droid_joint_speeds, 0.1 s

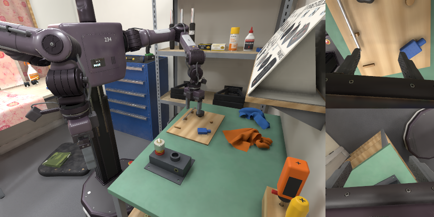R joints 125 54 -129 111 -74 15 -109, 450 -275 220, 0 0 -100, -95 31 0, 110. L joints 106 66 -125 109 -68 -1 31, 421 331 110, 0 0 -100, 98 -18 0, 73. Torso joints 734. Camera 873 -403 534, -61 66 -44, 74 67 -4

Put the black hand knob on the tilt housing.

[0.00, 0.00, 0.00, 0.00, 0.00, 0.00, 0.00, 0.00, -0.04, 0.46, -0.07, -0.33, 0.04, -0.01, -0.76, 0.34, -0.001]
